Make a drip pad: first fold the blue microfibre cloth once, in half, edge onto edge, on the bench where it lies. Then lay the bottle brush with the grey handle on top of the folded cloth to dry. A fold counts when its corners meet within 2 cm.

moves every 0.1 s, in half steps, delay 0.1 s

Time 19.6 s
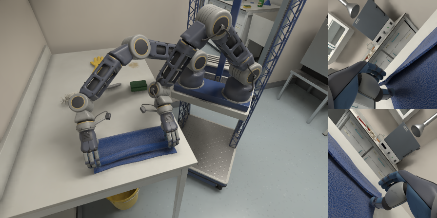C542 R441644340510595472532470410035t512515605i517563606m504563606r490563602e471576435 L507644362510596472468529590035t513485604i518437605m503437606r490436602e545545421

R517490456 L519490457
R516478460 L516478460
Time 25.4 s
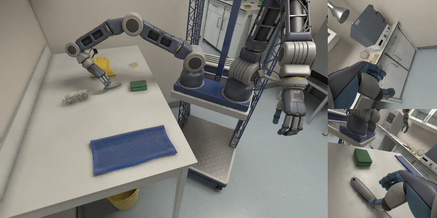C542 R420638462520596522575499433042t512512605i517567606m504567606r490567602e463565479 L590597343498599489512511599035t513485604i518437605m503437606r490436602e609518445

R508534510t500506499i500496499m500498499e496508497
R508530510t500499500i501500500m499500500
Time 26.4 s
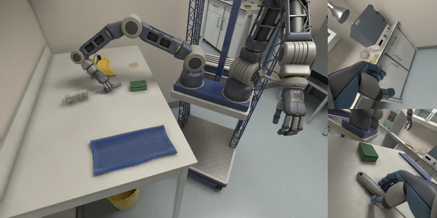C542 R422647465520596522575500434027t513519604i518560605m503559605r490560602e462567479 L590597343498599489512511599035t513485604i518437605m503437606r490436602e610518445

Rt500504500i500496500m500495500r500495500
Rt500504500i500496500m500495500r500495500
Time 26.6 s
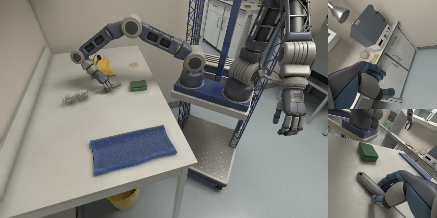C542 R422647465520596522575500434023t513521604i518557605m503556605r490557602e462567479 L590597343498599489512511599035t513485604i518437605m503437606r490436602e610518445

Rt500504500i500496500m500495500r500495500
Rt500499500i500501500m500495500r500495500
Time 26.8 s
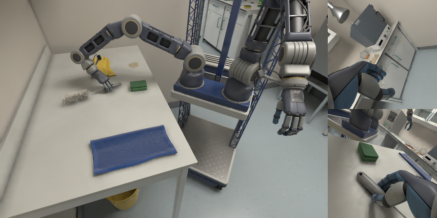C542 R422647465520596522575500434019t513522605i518556605m503553605r490554602e462567479 L590597343498599489512511599035t513485604i518437605m503437606r490436602e610518445

Rt500504499i500499499m500499499r500496500
Rt501513496i499494498m500498498
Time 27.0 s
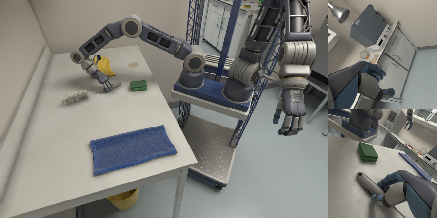C542 R422647465520596522575500434019t513522605i518556605m503551606r490551602e462567479 L590597343498599489512511599035t513485604i518437605m503437606r490436602e610518445

Rt502521493i499490497m500496497
Rt502521493i499489497m500494498
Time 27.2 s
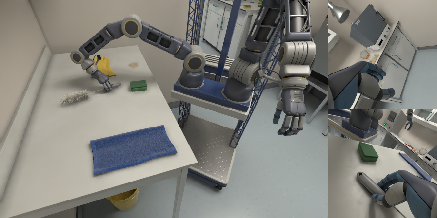C542 R422647465520596522575500434017t513524604i518555605m503552605r490549602e462567479 L590597343498599489512511599035t513485604i518437605m503437606r490436602e610518445

Rt501519494
Rt501518494i500488497m501493497
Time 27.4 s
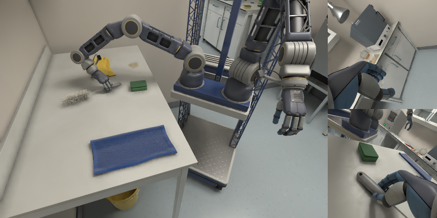C542 R422647465520596522575500434015t513526604i517555605m503553605r490549602e462567479 L590597343498599489512511599035t513485604i518437605m503437606r490436602e610518445

Rr500499500
hold
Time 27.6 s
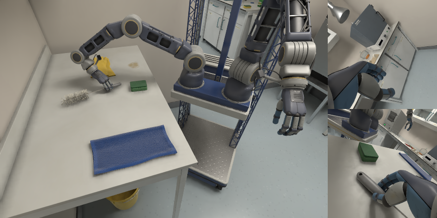C542 R422647465520596522575500434015t513526604i517555605m503552605r490549602e462567479 L590597343498599489512511599035t513485604i518437605m503437606r490436602e610518445

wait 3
R502500502
hold
hold
R504476499
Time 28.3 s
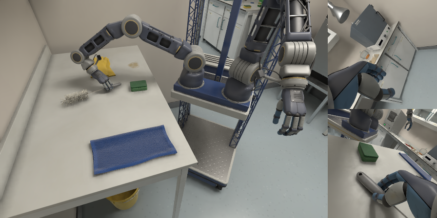C542 R422647465520596522575500433015t513526604i518555605m504552605r490549602e462567479 L590597343498599489512511599035t513485604i518437605m503437606r490436602e610518445

R507452495
R510432490r500497499
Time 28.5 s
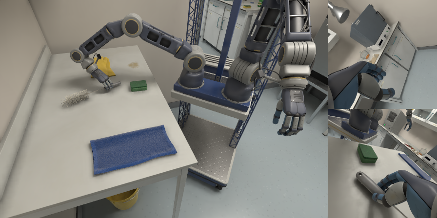C542 R422644464520596522575500433015t513526604i518554605m504552605r490549603e463566479 L590597343499599489512511599035t513485604i518437605m503437606r490436602e610518445

R515424485
R522426474
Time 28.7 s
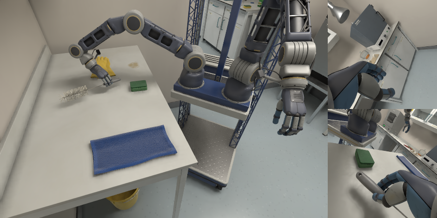C542 R423636463520596522575500433015t513526604i518554605m504552605r490549603e465562479 L590597343499599489512511599035t513485604i518437605m503437606r490436602e610518445

R530436461500502502500
R544450446500506502500
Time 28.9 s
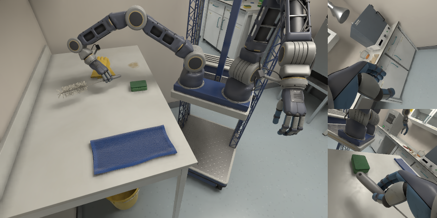C542 R425629459520596522575500433015t513525604i518554605m504552605r489548602e468557478 L590597343499599489512511599035t513485604i518437605m503437606r490436602e610518445

R555464431500510500500
R561478420500512498500
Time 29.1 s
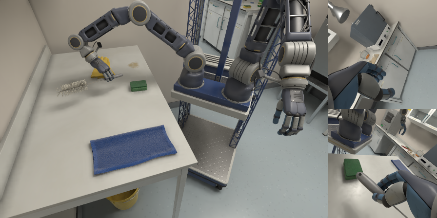C542 R431624453520596521573500431015t513525604i518554605m504552605r489548602e472552476 L590597343499599489512511599035t513485604i518437605m503437606r490436602e610518445

R562488415500510500500
R564492415500510500500
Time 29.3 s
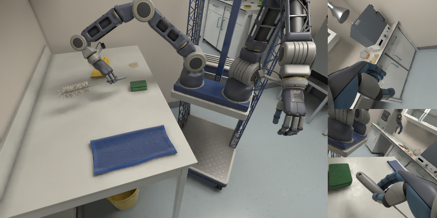C542 R437623444521596521570500428015t513525604i518554605m504552605r489548602e477547473 L590597343499599489512511599035t513485604i518437605m503437606r490436602e610518445

R564494417500510500500
R564494417498510500500
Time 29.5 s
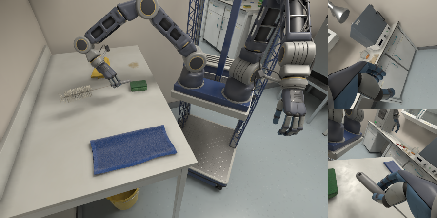C542 R444622434522595520567501426015t513525604i518554605m504552605r489548602e481543470 L590597343499599489512511599035t513485604i518437605m503437606r490436602e609518445

R564492415498510500500
R564494415500510500500
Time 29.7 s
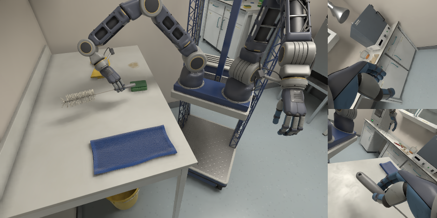C542 R451622425523596519564500423015t513525604i518554605m504552605r489548602e484541467 L590597343499599489512511599035t513485604i518437605m503437606r490436602e610518445

R564496415500510500500
R564496415498510502500
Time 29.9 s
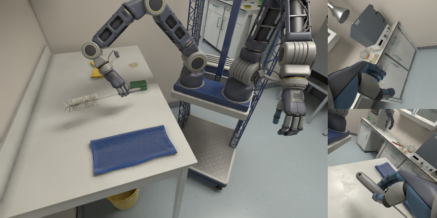C542 R458621415523595519561501421015t513525604i518554605m504552605r489548602e487539464 L590597343499599489512511599035t513485604i518437605m503437606r490436602e610518445

R566496415498510502500
R566498415500510500500
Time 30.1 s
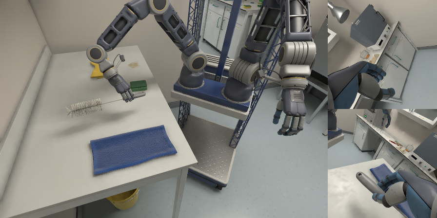C542 R465621406523596517558500419015t513525604i518554605m504552605r489548602e490537461 L590597343498599489512511599035t513485604i518437605m503437606r490436602e610518445

R564498417500510500500
R564498417498510500500
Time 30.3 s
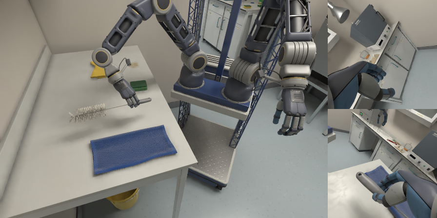C542 R472621396524595517555501417015t513525604i518554605m504552605r489548602e493536458 L590597343498599489512511599035t513485604i518437605m503437606r490436602e610518445

R562500417498510500500
R561508418500510500500
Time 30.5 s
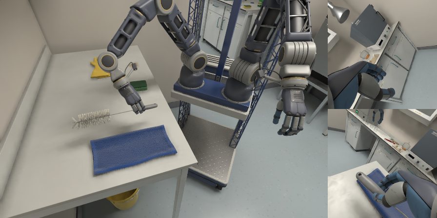C542 R479621387525596515552500415015t513525604i518554605m504552605r489548602e495536454 L590597343498599489512511599035t513485604i518437605m503437606r490436602e610518446

R558516424500510502500
R549532437498508502500
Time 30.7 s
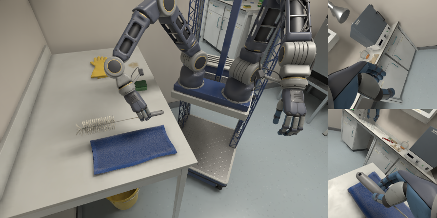C542 R485623378526595515549501413015t513525604i518554605m504552605r489548602e497536450 L590597343498599489512511599035t513485604i518437605m503437606r490436602e610518446

R538546451498504500500
R525558466500502500500
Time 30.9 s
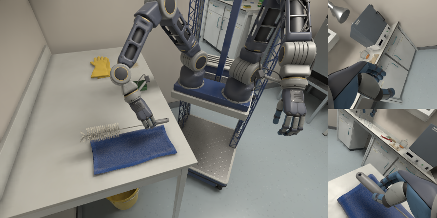C542 R490627371526596514546500411015t513525604i518554605m504552605r489548602e497538446 L590597343498599489512511599035t513485604i518437605m503437606r490436602e610518446

R516564479
R510556490
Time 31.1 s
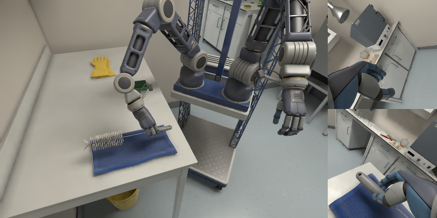C542 R493634368526596514546501411015t513525604i518554605m504552605r489548602e495541442 L590597343498599489512511599035t513485604i518437605m503437606r490436602e610518446

R507544495498502500500
R504536499
